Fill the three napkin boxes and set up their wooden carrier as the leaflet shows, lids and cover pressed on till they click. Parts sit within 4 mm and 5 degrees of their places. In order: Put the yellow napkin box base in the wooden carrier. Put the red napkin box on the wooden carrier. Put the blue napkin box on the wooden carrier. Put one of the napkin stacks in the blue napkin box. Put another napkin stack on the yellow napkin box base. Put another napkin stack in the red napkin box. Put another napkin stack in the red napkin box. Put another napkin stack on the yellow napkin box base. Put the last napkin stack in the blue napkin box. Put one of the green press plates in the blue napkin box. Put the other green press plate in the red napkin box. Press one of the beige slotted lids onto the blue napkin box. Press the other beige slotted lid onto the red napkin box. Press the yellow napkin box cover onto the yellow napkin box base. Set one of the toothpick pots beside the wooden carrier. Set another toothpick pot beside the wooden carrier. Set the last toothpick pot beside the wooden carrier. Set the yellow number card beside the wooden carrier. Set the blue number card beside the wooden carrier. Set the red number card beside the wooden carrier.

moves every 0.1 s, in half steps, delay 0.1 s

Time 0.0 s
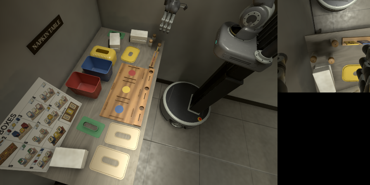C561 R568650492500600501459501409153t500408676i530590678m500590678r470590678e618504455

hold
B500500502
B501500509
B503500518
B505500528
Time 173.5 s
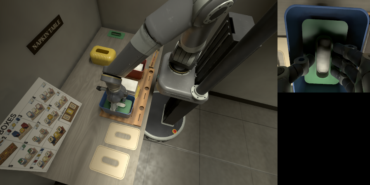C561 R477680331500600498525502597037t500468676i530528678m500528678r470528678e538532331

Rt500500499m500502500
Ri500502500m500503500r500502500
Ri500502500
Ri500502500
Ri500502500
Rt500499501m500503500r500502500
R500496503i500503500
R500490503
R502482501
R501474498r500499500
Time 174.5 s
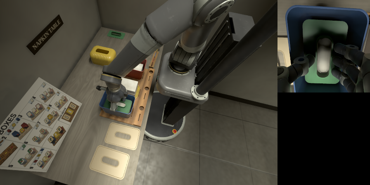C561 R477679331500600498525502597039t500468676i530530678m500530678r470530678e539531332

R500468500
R497464500m500500501r500501500
R500470500i500499500r500501500
Rm500499500
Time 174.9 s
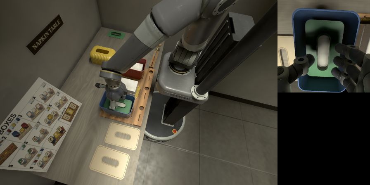C561 R476672331499600498525502597040t500468676i530531678m500531678r470530678e544527336

hold
Rt500499500
hold
R500492503t500493500i500507500m500507500r500507500
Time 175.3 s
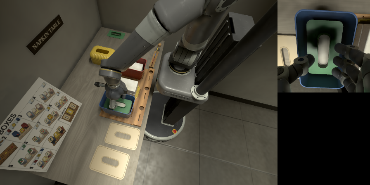C561 R477671331500600498525502597040t500468676i530530678m500530678r470530678e544527336

R499474504t500492500i500508500m500508500r500508500
R499466520
R497478556
R492492586
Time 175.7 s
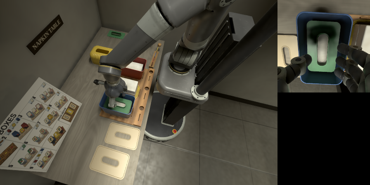C561 R476666335499600498525502597054t500461676i530538678m500538678r470538678e546525342

R489498599
R490500603
R491500606
R488502609
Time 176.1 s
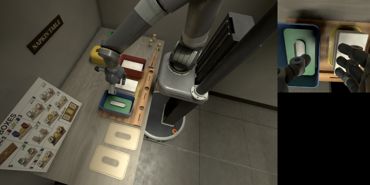C561 R474665357500600498525502597055t500460676i530538678m500538678r470538678e542523350

R489502607
R491502606
R489500607503498500500
R488500606
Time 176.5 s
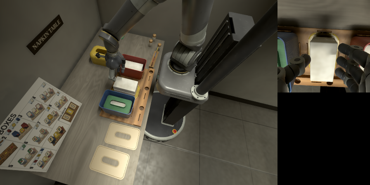C561 R472666381500600498525502597055t500460676i530538678m500538678r470538678e535524356

R489500604
R491502606
R489502607e454518526
R488502609
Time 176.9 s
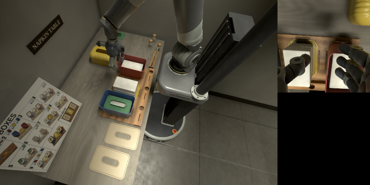C561 R469666404500600498524502597055t500460676i530538678m500538678r470538678e525527362

R488502606
R489502604
R491502606
R489502607
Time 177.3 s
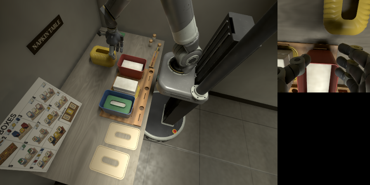C561 R466666428500600498524502597055t500460676i530538678m500538678r470538678e515532372

R488502606
R489502604
R489502604
R491500606
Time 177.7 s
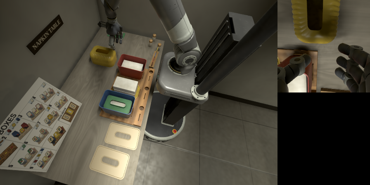C561 R464667452500600498524502597055t500460676i530538678m500538678r470538678e506539385

R489500607
R489502607
R491502606
R491502606
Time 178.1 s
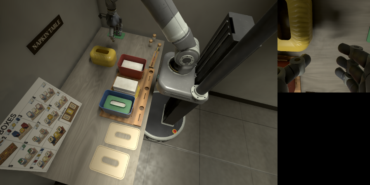C561 R461667476501600498524502597055t500460676i530538678m500538678r470538678e500549400

R488502606500498503500
R489502607
R491502606502500501500
R489502604
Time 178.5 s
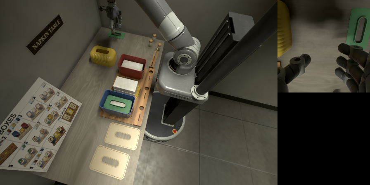C561 R459668499500600498523502597055t500460676i530538678m500538678r470538678e498562418

R490502600
R491508596
R492524583
R492540573
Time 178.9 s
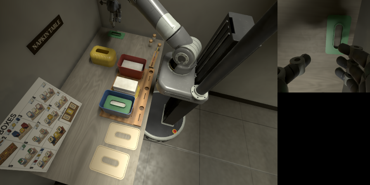C561 R457668519501600498523502597055t500460676i530538678m500538678r470538678e500575432

R495562554
R498586533
R495592515
R496582505
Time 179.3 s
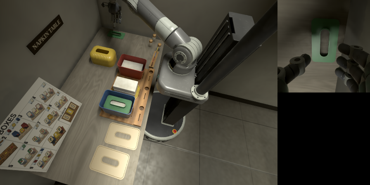C561 R456685531500600498523502597055t500460676i530538678m500538678r470538678e504599446

R496560502
R497538500
R498520499
hold
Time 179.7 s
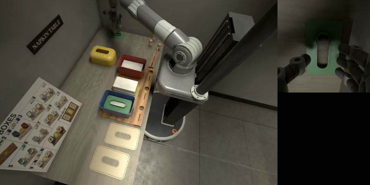C561 R456696532500600498523502597055t500460676i530538678m500538678r470538678e504604447

R500500500
hold
hold
R500502500
R500504500
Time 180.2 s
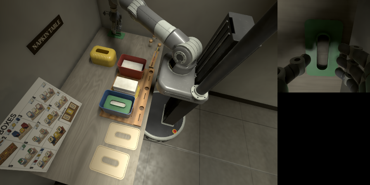C561 R456697532500600498523502597055t500460676i530538678m500538678r470538678e504604447

R498506499
R498508499
R500508497
R501510498
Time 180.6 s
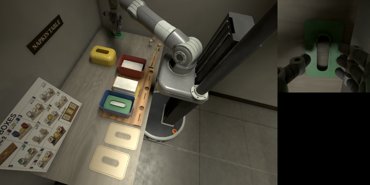C561 R455699531500600498523502597055t500460676i530538678m500538678r470538678e504605447

R500508500
R500510500
R500508500
R500508500
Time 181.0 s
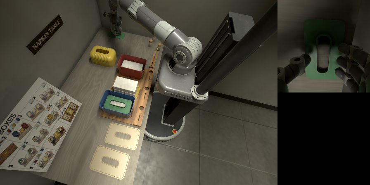C561 R456701531500600498523502597055t500460676i530538678m500538678r470538678e504606447

R500508500
R500510500
R500510500
R500510500
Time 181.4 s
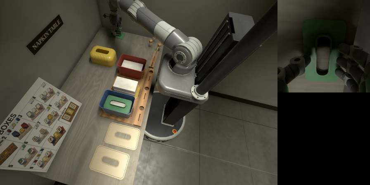C561 R456702531500600499523502597055t500460676i530538678m500538678r470538678e504607447

R500508500
R500508500
hold
R500500500
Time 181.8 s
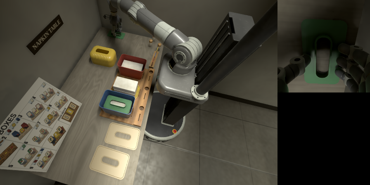C561 R456704531500600499523501597055t500460676i530538678m500538678r470538678e504609448

hold
Rm500501500r500501500
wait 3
Rt500505500i500496500m500496500r500496500
hold
Rt500505500i500496500m500496500r500496500
Rt500505500i500496500m500496500r500496500
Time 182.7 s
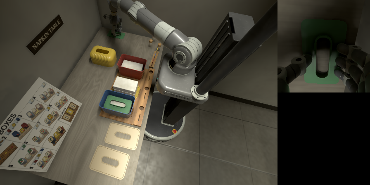C561 R456704532500600499523501597048t500464676i530535678m500535678r470535678e504609448

Rt500505500i500496500m500496500r500496500
Rt500505500i500496500m500496500r500496500
Rt500505500i500496500m500496500r500496500
Rt500501500i500496500m500496500r500496500
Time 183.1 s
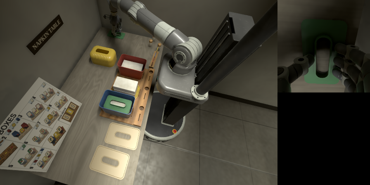C561 R456704531500600498523502597038t500469676i530530678m500530678r470530678e504609448

R500500500t500499500i500496500m500496500r500496500
Ri500496500m500496500r500496500
Ri500496500m500496500r500496500
Ri500496500m500496500r500496500
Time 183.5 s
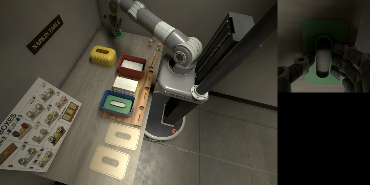C561 R456704531500600498523502597035t500468676i530526678m500526678r470526678e504609448

Ri500501500m500496500r500496500
Rt500502500i500501500m500501500r500501500
Rt500506499i500498500m500499500r500499500
Rt500510497i500496499m500497499r500497499
Rt500510497i500495499m500496499r500496499
Rt500510497i500495498m500495498r500495498
Ri500495499
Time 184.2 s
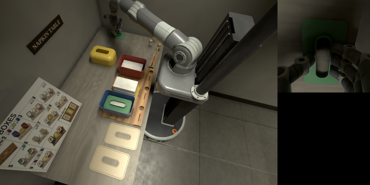C561 R456704531500600499523502597032t500470675i530524678m500524678r470524678e504609448

hold
Rm500495499r500495499
hold
R501496498
R500484497
R500470497
R503456497
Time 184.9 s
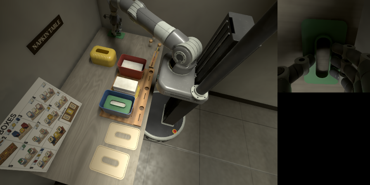C561 R455702531500600499523502597032t500470675i530524678m500524678r470524678e503605447

R504444495
R502428494
R502416491
R505408491
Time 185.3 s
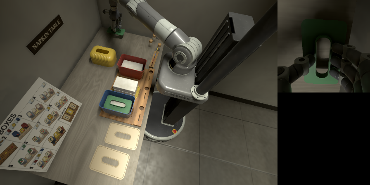C561 R456688530499600499523501597032t500470675i530524678m500524678r470524678e503593444

R507406482
R515412465
R520426446
R526448430
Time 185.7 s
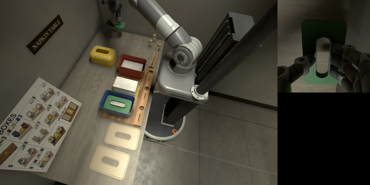C561 R458669524499600499523501597032t500470675i530524678m500524678r470524678e502574434

R530472417
R530488410
R532498406
R530502404e506440426
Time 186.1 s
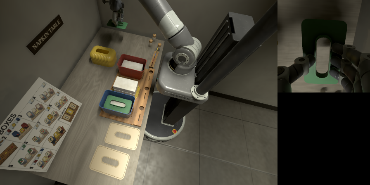C561 R464663509499600499523501597032t500470675i530524678m500524678r470524678e503559422

R530502404
R532500406
R535500408
R533500407
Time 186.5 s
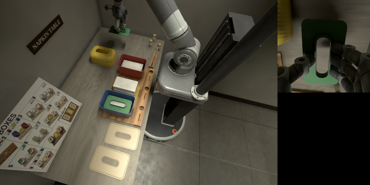C561 R471663488499600499523501597032t500470675i530524678m500524678r470524678e506545406

R532502406498502499500
R532502406
R533502407
R532500408
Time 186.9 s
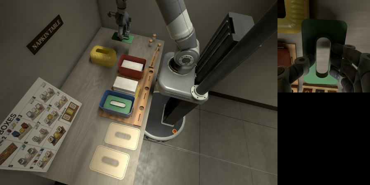C561 R479664464499600499524501597032t500470675i530524678m500524678r470524678e517532390

R532500408
R530500407
R530498407
R530498407
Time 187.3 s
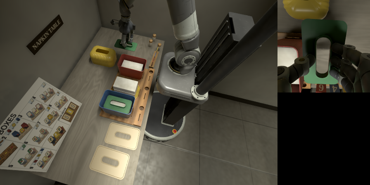C561 R487664443499600499524501597032t500470675i530524678m500524678r470524678e529525380

R532500408
R530502407500502497500
R530502410
R527506417498500499500
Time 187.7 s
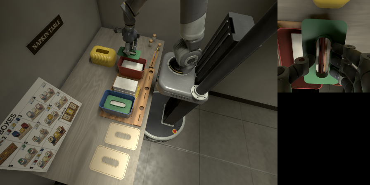C561 R494664423500600499525501597032t500470675i530524678m500524678r470524678e544519375

R522516435
R513532461
R503542484
R500536497
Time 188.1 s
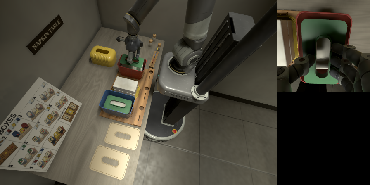C561 R498668411500600499525501597032t500470675i530524678m500524678r470524678e546519374

R502524501
R502512501
hold
hold
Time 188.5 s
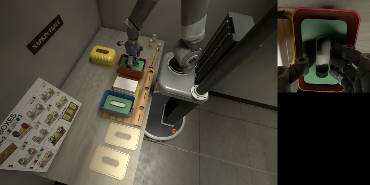C561 R498674411500600499525501597032t500470675i530524678m500524678r470524678e539521373

hold
R502502501
R502506501
R500512500
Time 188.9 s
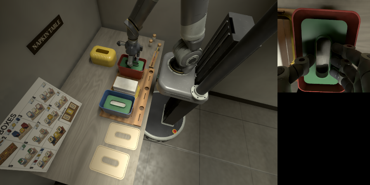C561 R498674411500600499525501597032t500470675i530524678m500524678r470524678e538521373

R500514500
R502514501
R502514501
R502512501
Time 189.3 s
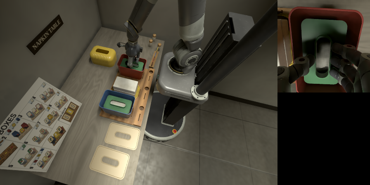C561 R498677411500600499525501597032t500470675i530524678m500524678r470524678e534522374

R500510500
R500506500
R501504498
hold
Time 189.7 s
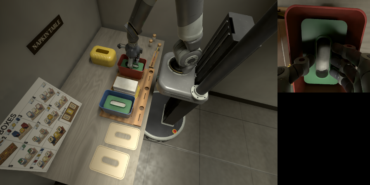C561 R498679411500600499525501597032t500470675i530524678m500524678r470524678e532523374

R500500500
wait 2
Rt500507499m500496499r500496499
Rt500502500i500499500m500499500r500499500
R500500500t500499500i500501500m500501500r500501500
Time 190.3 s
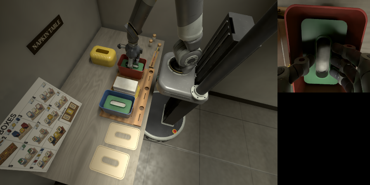C561 R498680411500600499525501597032t500469676i530524678m500524678r470524678e532523374

Rt500498500i500502500m500502500r500502500
Ri500503500m500503500r500502500
Ri500502500m500502500r500502500
Rt500501500i500504500m500503500r500504500
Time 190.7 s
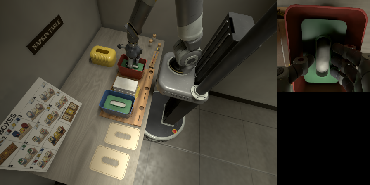C561 R498680411500600499525501597037t500467676i530527678m500527678r470527678e532523374

Ri500503500m500503500r500503500
hold
Rr500502500
Rr500501500
Ri500501500
Rr500501500
Rm500501500
R500492500i500502500
R502480501e518492492
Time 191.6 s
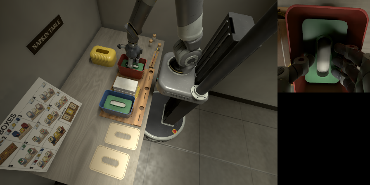C561 R498679411500600499525501597038t500468676i530530678m500529678r470529678e533523374

R502468501i500501500
R500462500i500499500
R500462500
R500466500
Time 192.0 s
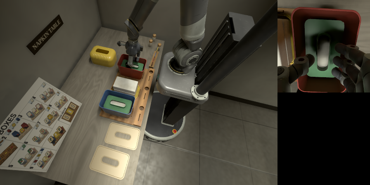C561 R498672411500600499525501597039t500468676i530531678m500530678r470530678e542519373

R498476499
R498486499
hold
R499498502
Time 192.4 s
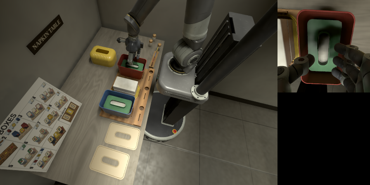C561 R498667411500600499525501597039t500468676i530530678m500530678r470530678e547518374

hold
hold
R496500486t500496500i500504500m500504500r500504500
R491498468t500490500i500510500m500510500r500510500
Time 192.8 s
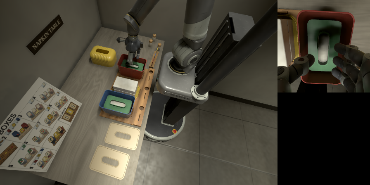C561 R498667411500600499525501597039t500468676i530530678m500530678r470530678e546518374

R485498453t500490500
R480496438
R474496417
R472496404
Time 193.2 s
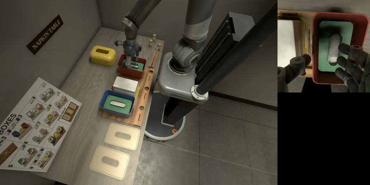C561 R494667399500600499525501597058t500459676i530540678m500540678r470540678e549518371

R470496400
R469496402
R468496403
R468496403
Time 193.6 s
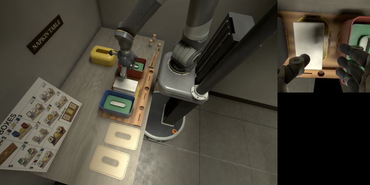C561 R487666376500600500525500597059t500458676i530540678m500540678r470540678e548518365

R469496402
R470496400
R471498399e488512453
R473500400
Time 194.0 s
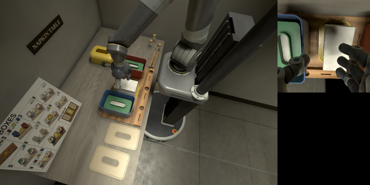C561 R481665357500600500525500597059t500458676i530540678m500540678r470540678e546520359

R477500398
R481500399
R483502398
R484504396499502502500
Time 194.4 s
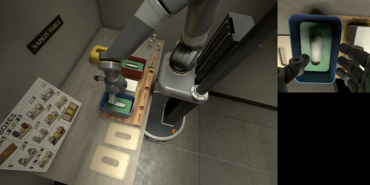C561 R475665331500600500525500597059t500458676i530540678m500540678r470540678e542525344

R487506396
R490506399
R490506399
R490504399497502500500
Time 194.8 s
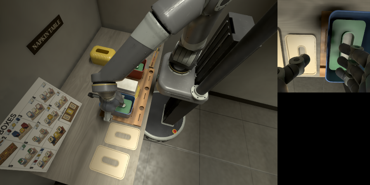C561 R473667308500600500526500597059t500458676i530540678m500540678r470540678e540530332

R491504397
R490506399
R490508399
R490506396
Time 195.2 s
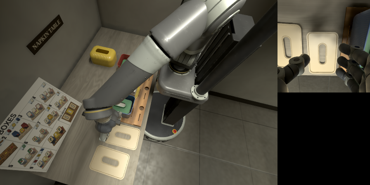C561 R471668285500600499527501596059t500458676i530540678m500540678r470540678e539538321

R491506397
R490506399499502502500
R490508399
R489516400
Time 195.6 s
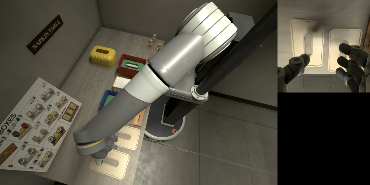C561 R468669262500600500528501596059t500458676i530540678m500540678r470540678e536549309

R491536410
R492558424
R494576449
R495582475
